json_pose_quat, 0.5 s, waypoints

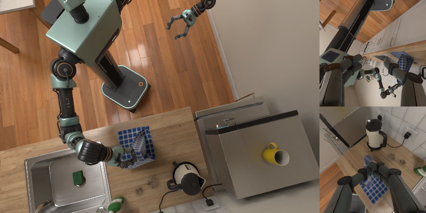R 578 -423 378, 60 12 -79, 9 -99 -8, 0, tips 0 -10 146, 12 -1 146, -12 6 147. L 384 282 312, -41 -72 -55, 91 -28 -31, 50, tips 0 34 145, 12 -33 147, -12 -33 147. Camera 627 -266 1225, -9 14 -99, 85 52 0
{"right": {"position": [0.578, -0.423, 0.378], "rotation": [0.052, -0.946, -0.028, -0.319], "gripper": 0.000, "thumb": [0.000, -0.010, 0.146], "index": [0.012, -0.001, 0.146], "middle": [-0.012, 0.006, 0.147]}, "left": {"position": [0.384, 0.282, 0.312], "rotation": [0.156, 0.665, 0.579, -0.446], "gripper": 0.050, "thumb": [0.000, 0.034, 0.145], "index": [0.012, -0.033, 0.147], "middle": [-0.012, -0.033, 0.147]}}

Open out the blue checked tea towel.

{"right": {"position": [0.588, -0.415, 0.452], "rotation": [0.072, -0.919, -0.035, -0.387], "thumb": [0.000, 0.023, 0.125], "index": [0.012, -0.025, 0.131], "middle": [-0.012, -0.020, 0.132]}, "left": {"position": [0.405, 0.263, 0.319], "rotation": [0.178, 0.508, 0.664, -0.518]}}
